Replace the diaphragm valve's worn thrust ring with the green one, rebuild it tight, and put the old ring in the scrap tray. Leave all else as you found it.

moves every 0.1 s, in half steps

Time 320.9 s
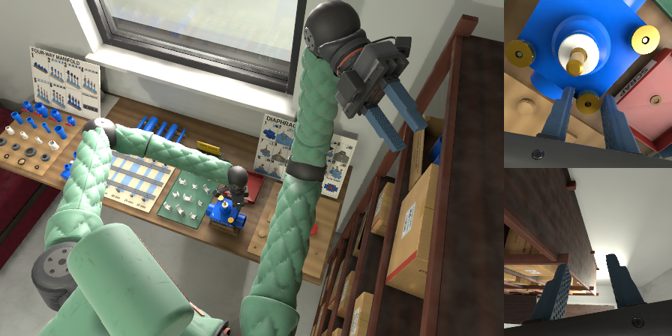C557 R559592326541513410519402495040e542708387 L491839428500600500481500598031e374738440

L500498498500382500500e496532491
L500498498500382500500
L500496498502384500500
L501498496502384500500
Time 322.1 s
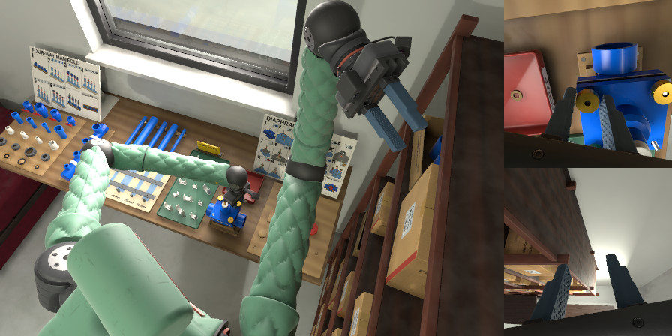C557 R559592326541513410519402495040e542708387 L491839428500600500436500423024e367758433

hold
hold
L500498498500500500500
L500498498500520500500
L500498498502566500500e514480511
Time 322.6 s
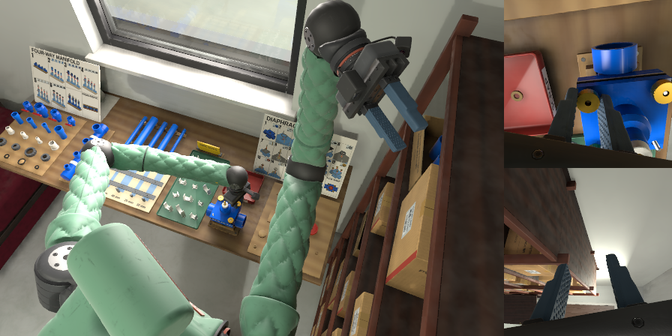C557 R559592326541513410519402495040e542708387 L491839428500600500432500427023e367758433

L501498496502602500500
L501498496500614500500
L501498496500618500500e517466516
L500498498500616500500
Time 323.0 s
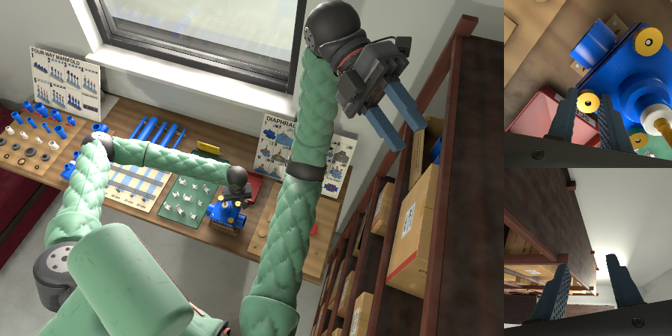C557 R559592326541513410519402495040e542708387 L491839428500600500400500498023e369750436

L500498498500614500500
L500498498502616500500e518472512
L498498498502618500500
L500498498500616500500
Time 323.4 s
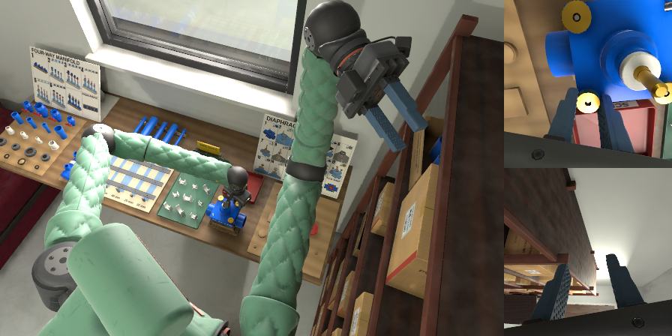C557 R559592326541513410519402495040e542708387 L491839428500600500424500565023e372743438

L498498498500616500500e520474510
L498498498500614500500
L498498498500618500500e522470510
L500498498500618500500
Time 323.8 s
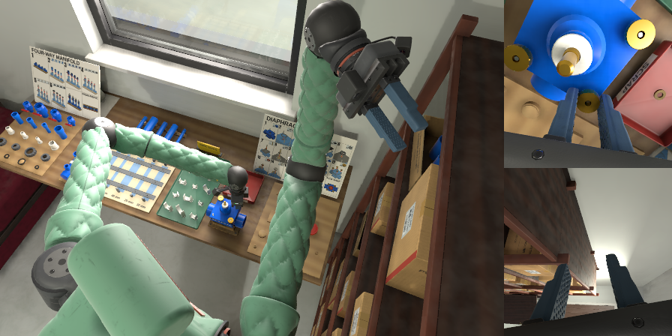C557 R559592326541513410519402495040e542708387 L491839428500600500499500600023e374737440

L500498498502616500500
L500498498502616500500e521474508
L500498498500616500500
L500498498500614500500
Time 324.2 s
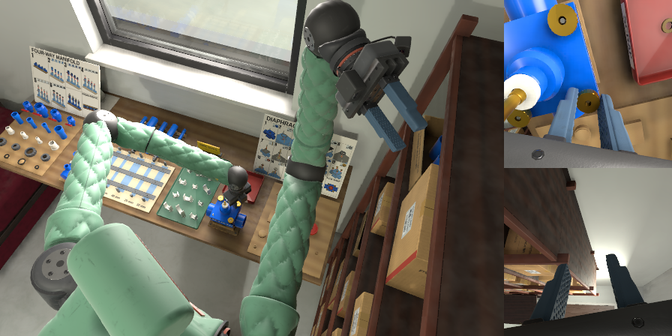C557 R559592326541513410519402495040e542708387 L491839428501600500582500557023e377730442

L500498498502614500500e523476507
L500498498502616500500
L500498498502616500500
L500498498502614500500e526480505
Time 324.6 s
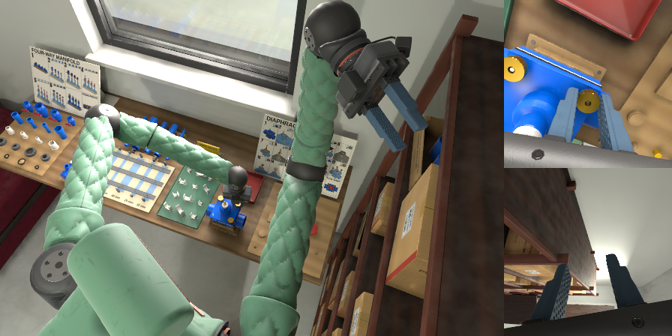C557 R559592326541513410519402495040e542708387 L491839428500600500597500475023e380724443

L500498498500614500500
L500498498500614500500
L500498498502614500500e524476505
L500498498502602500500
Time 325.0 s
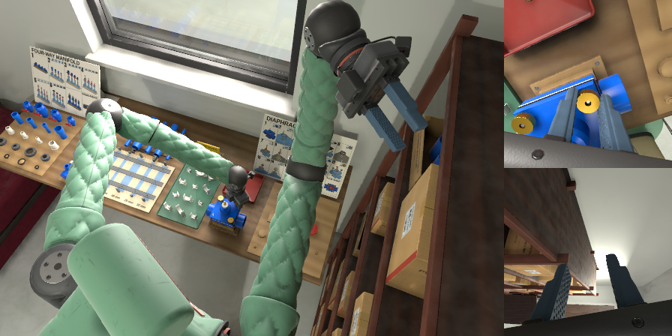C557 R559592326541513410519402495040e542708387 L491839428501600500546500411023e384718444

L500498498502560500500
hold
L500498498502504502500
hold
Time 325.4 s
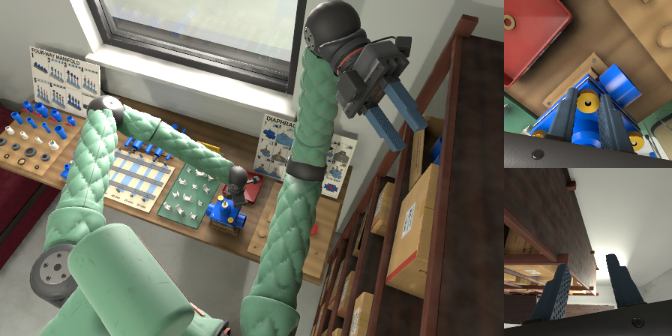C557 R559592326541513410519402495040e542708387 L491839428500600500521500402023e385716444

hold
L500498498500500500514
L500498498500500500508
hold
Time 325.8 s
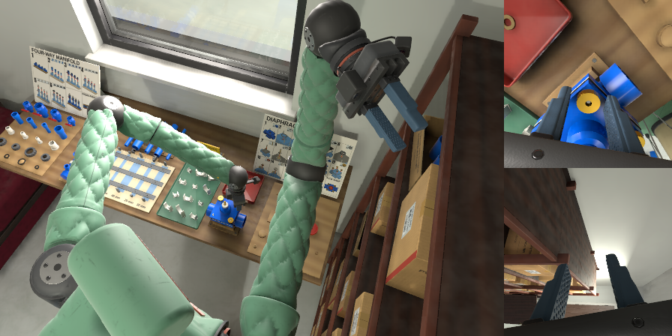C557 R559592326541513410519402495040e542708387 L491839428500600500521500402037e385716444

hold
L501496496
hold
L501496496502490500500
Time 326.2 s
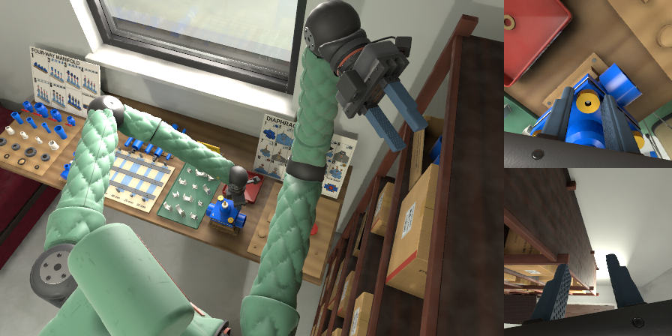C557 R559592326541513410519402495040e542708387 L491839428500600500521500402031e385716444

L500498498500450500500
L500498498500410500500
L500498498500392500500e494530497
L501496496500386500500
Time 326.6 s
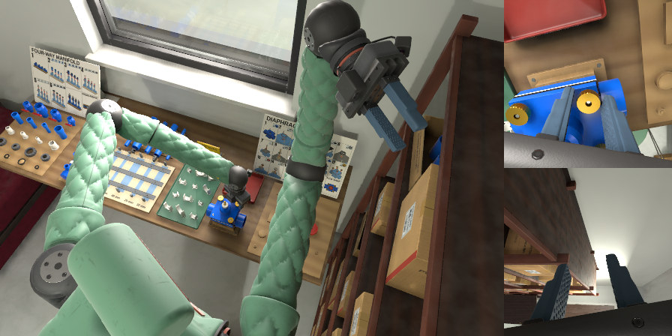C557 R559592326541513410519402495040e542708387 L491839428500600500569500427031e383720444

L501498496500384500500
L501498496500384500500
L500496498502384500500e495534495
L501498496502384500500
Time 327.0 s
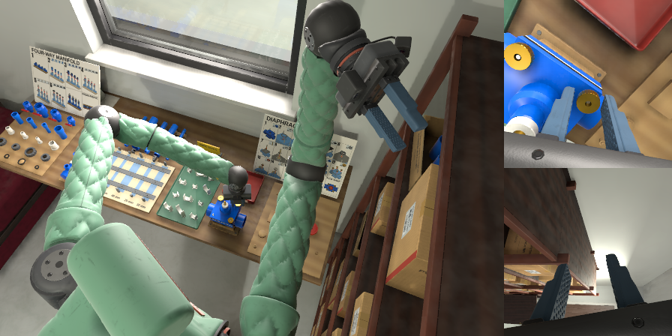C557 R559592326541513410519402495040e542708387 L491839428500600500599500515031e379726443

L501498496500384500500e493532495
L500498498500384498500
L500496498500384500500
L501498496500384500500e495536493
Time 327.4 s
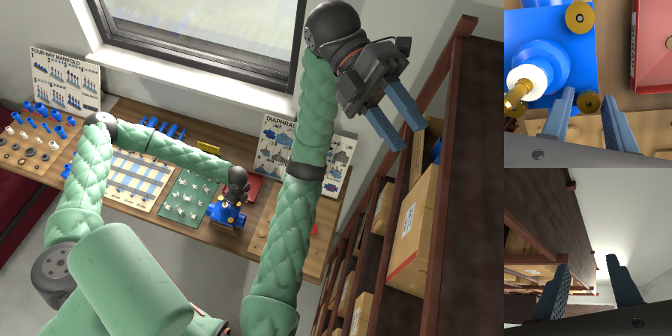C557 R559592326541513410519402495040e542708387 L491839428500600500553500585031e376733441

L502498498502384500500
L500498498502386500500
L501498496500384500500e496536491
L501498496500384500500
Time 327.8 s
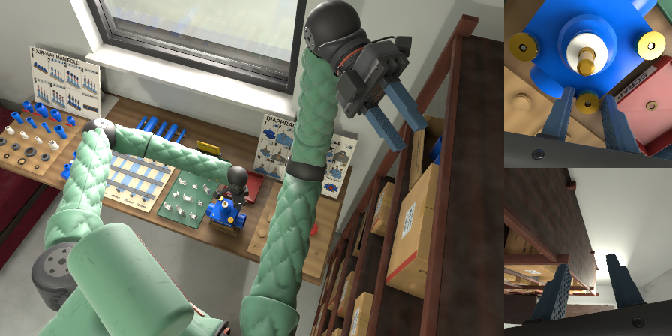C557 R559592326541513410519402495040e542708387 L491839428500600500472500596031e373739440

L501496496500386500500
L500498498502382500500e496534491
L500498498502384500500
L500496498500382500500
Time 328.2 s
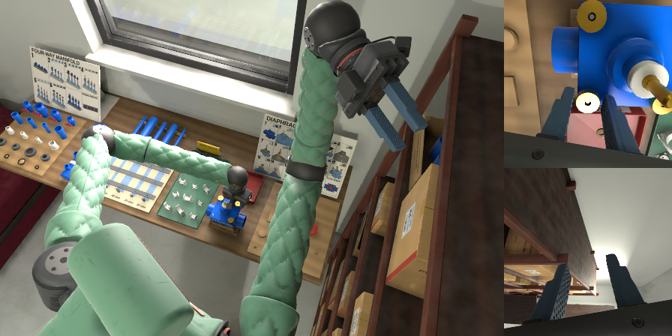C557 R559592326541513410519402495040e542708387 L491839428500600500410500543031e371746438

L501498496500382500500e494538487
L500498498502382500500
L503498496502384500500
L501498496500384500500e498538487
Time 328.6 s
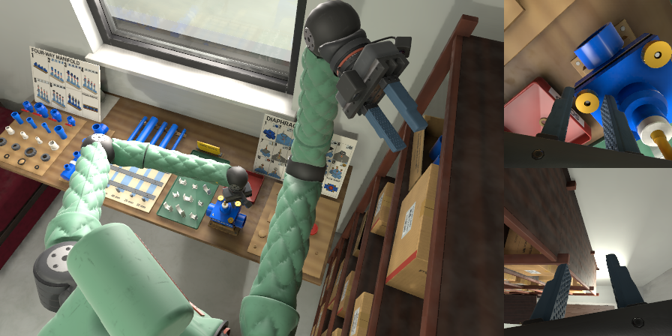C557 R559592326541513410519402495040e542708387 L491839428500600500409500458031e369754435

L500496498500390500484
L500496498500424500500
L501500496500468500500
hold
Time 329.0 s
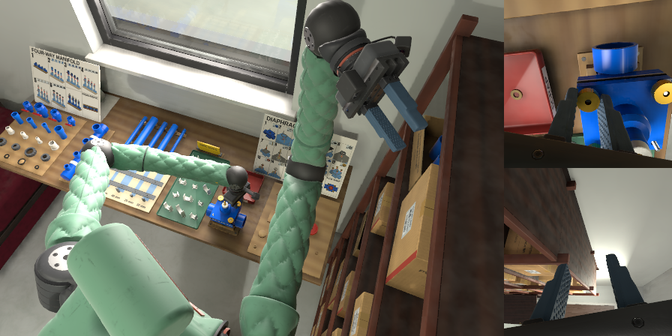C557 R559592326541513410519402495040e542708387 L491839428500600500436500423023e367758433

L501500496500502500500
L501500496500540500491e511488506
L501500496500586500500
L501500496500612500500
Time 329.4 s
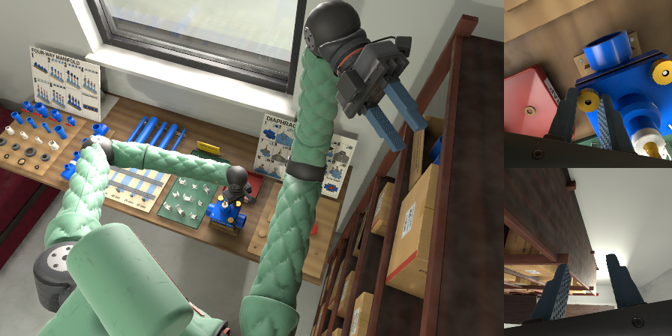C557 R559592326541513410519402495040e542708387 L491839428500600500411500454023e368755434

L501500496500616500500e517468516
L501500496500618500500
L501500496502616500500
L499500496502618500500e518468514
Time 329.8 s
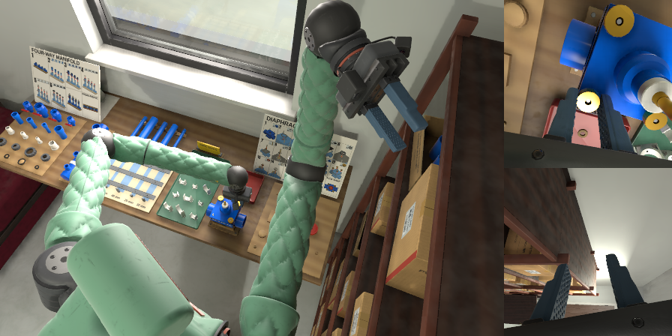C557 R559592326541513410519402495040e542708387 L491839428500600500407500536023e370748437

L499500496500618500500
L499500496500618500500
L499500496500616500500e520474510
L499500496500614502500
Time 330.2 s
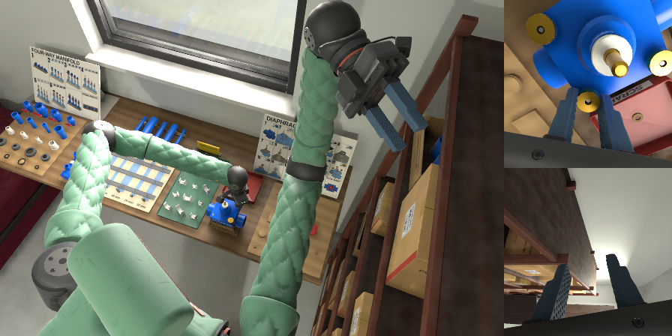C557 R559592326541513410519402495040e542708387 L491839428500600500466500594023e373741439

L498500498500616502500
L498500498500618500500e520470510
L498500498500616500500
L498500498500616500500
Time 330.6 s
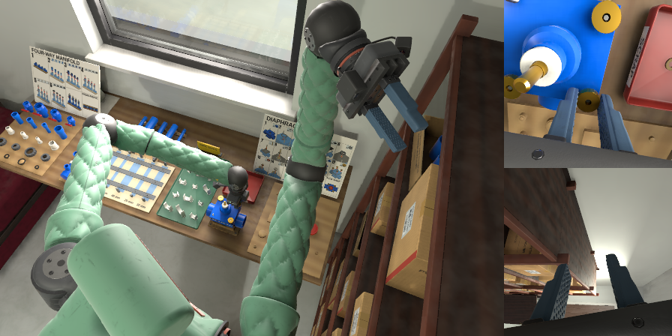C557 R559592326541513410519402495040e542708387 L491839428501600500549500587023e376734441

L498500498502616500500
L498500498502616500500e527474507
L498500500502616502500
L500500500502614502500
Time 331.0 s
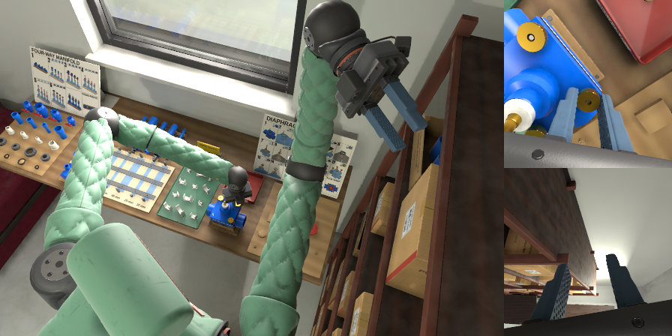C557 R559592326541513410519402495040e542708387 L491839427500600500598500520023e379728443

L500500500500616500500e523474507
L500498498500614500500
L500498498502618500500
L500498498502616500500
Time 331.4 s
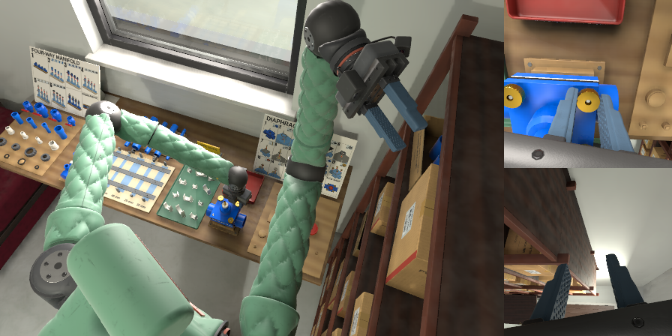C557 R559592327541513410519402495040e542708387 L491839428500600500580500440023e382722444

L500500498502616500500
L500500498502612500500e530480504
L500498498502588500500
L502498498500544500500
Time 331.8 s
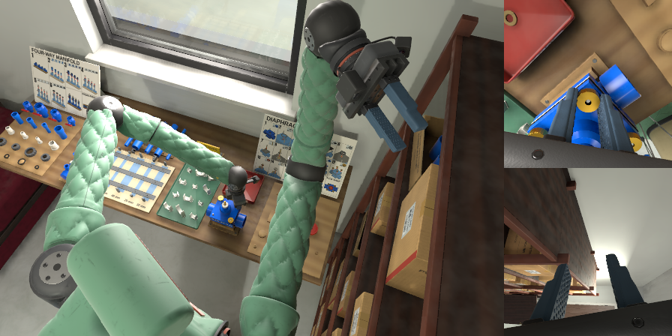C557 R559592326541513410519402495040e542708387 L491839428501600500522500403023e385717444

hold
hold
L500498498502500500515
L500498498502500500508
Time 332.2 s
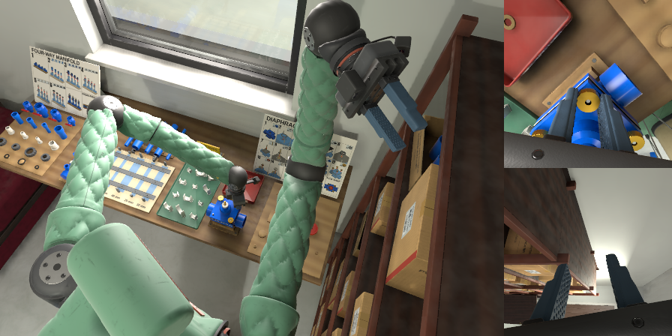C557 R559592326541513410519402495040e542708387 L491839428500600500521500402023e385716444

hold
hold
L501498496500492500500
L501498496500454500500
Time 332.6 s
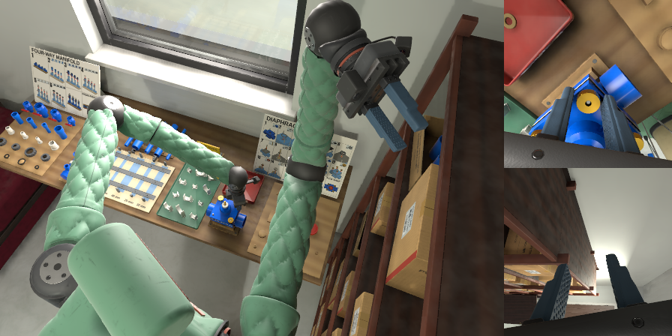C557 R559592326541513410519402495040e542708387 L491839428500600500527500404031e385716444

L501498496500414500500
L500498498500394500500e494532497
L500496498500386500500
L501496496500384500500
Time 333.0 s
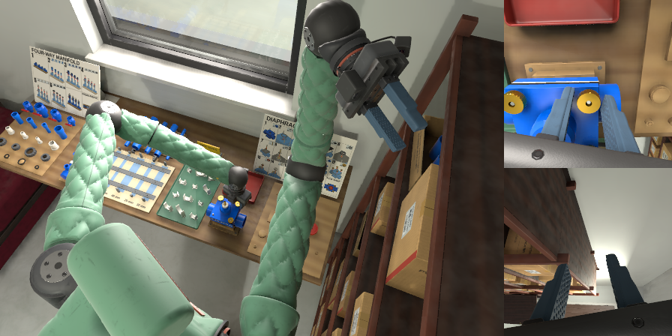C557 R559592326541513410519402495040e542708387 L491839428500600500588500452031e382722444

L501498496500384500500e491530496
L500498498500386500500
L500498498500384500500
L503498496500386500500
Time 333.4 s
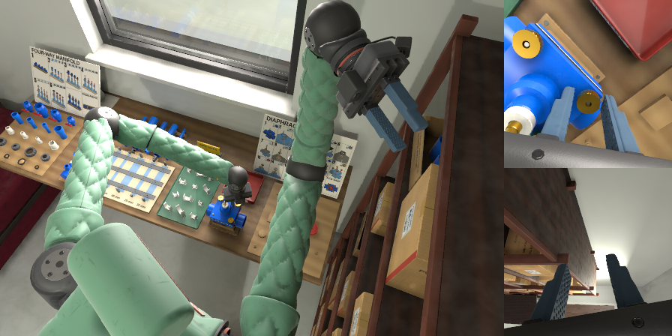C557 R559592326541513410519402495040e542708387 L491839428500600500594500533031e379728443

L501498496500384500500e495530495
L500498498500384500500
L500496498502384500500
L501498496502384500500
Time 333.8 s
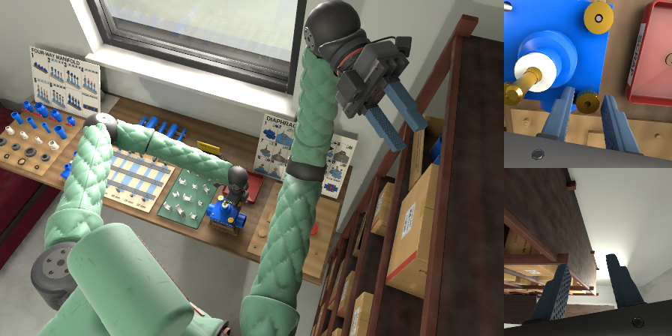C557 R559592326541513410519402495040e542708387 L491839428500600500537500593031e376734441

L501498496500386500500e493534493
L500498498500384500500
L500496498500382500500
L501498496500384500500e494534491
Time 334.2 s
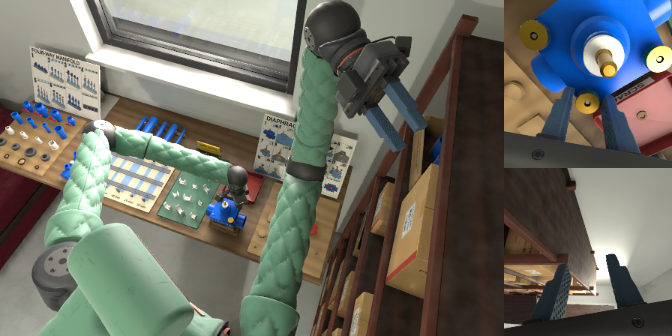C557 R559592326541513410519402495040e542708387 L491839428500600500464500593031e373741439

L501498496502384500500
L502496498502386500500
L500498498500384500500
L500498498500384500500e496534489
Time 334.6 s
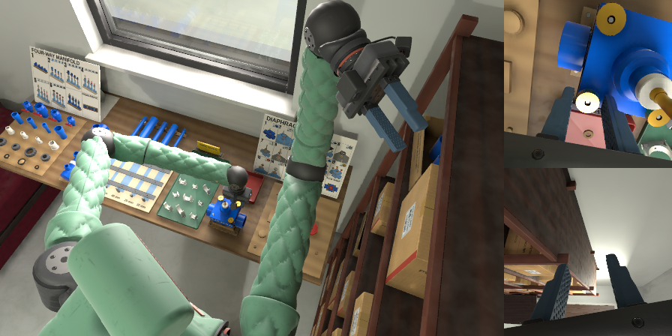C557 R559592326541513410519402495040e542708387 L491839428500600500406500534031e370748437

L501498496500384500500
L503496496502386500500
L501500496500386500500e499538485
L500498498500384500484
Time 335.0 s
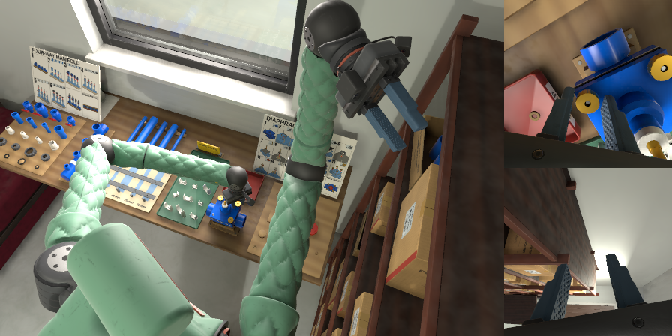C557 R559592326541513410519402495040e542708387 L491839428500600500418500443031e368755434

L500498498500416500500
L501498496500464500500
hold
hold
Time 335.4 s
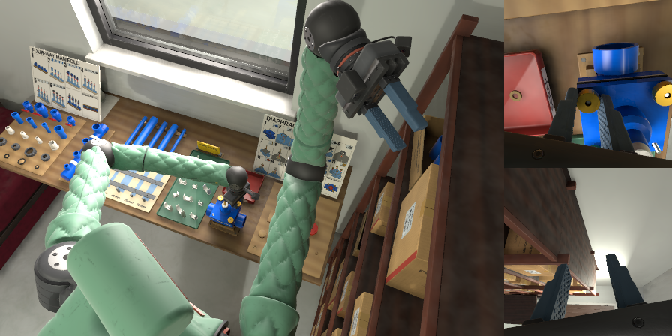C557 R559592326541513410519402495040e542708387 L491839428500600500436500423024e367758433

L501496496502534500500
L501496496502580500500e516476513
L501496496500608500500
L500496498500614500500e517466516
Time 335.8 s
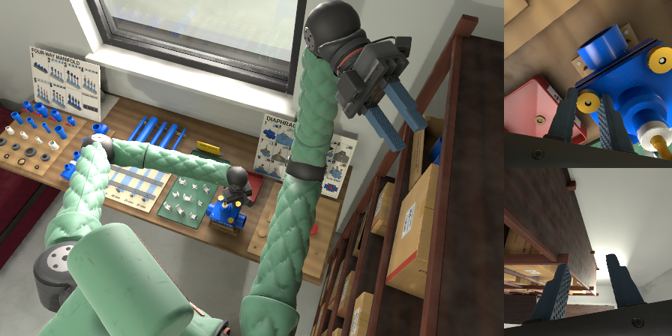C557 R559592326541513410519402495040e542708387 L491839428500600500404500472024e369754435

L500496498500618500500
L499496496502616500500
L499496496502614500500e518470514
L498496498500614500500
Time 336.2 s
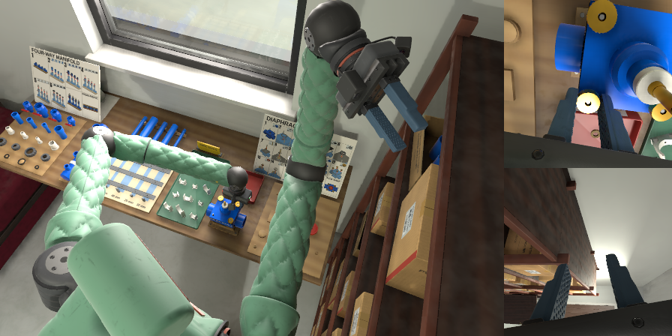C557 R559592326541513410519402495040e542708387 L491839428500600500415500553024e371746437

L500496498500618502500
L498496498500618500500e520472510
L498496498500618500500
L498496498500614500500e520470510
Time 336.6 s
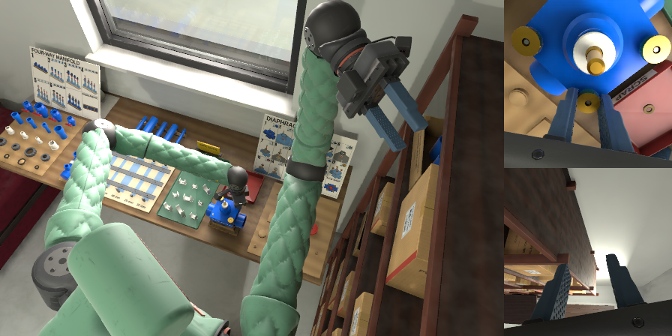C557 R559592326541513410519402495040e542708387 L491839428500600500486500599024e373740440

L498496498500614500500
L498496498500614502500
L499496496502618502500e525474509
L499496496502616500500
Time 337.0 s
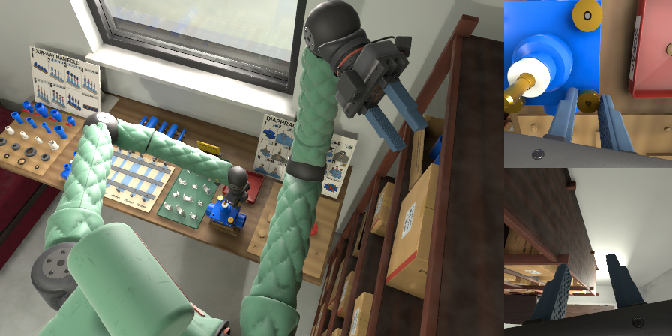C557 R559592326541513410519402495040e542708387 L491839428500600500565500576024e376733441

L498496498500616500500e521470508
L500496498500614502500
L500496498500618502500
L500496498502618500500
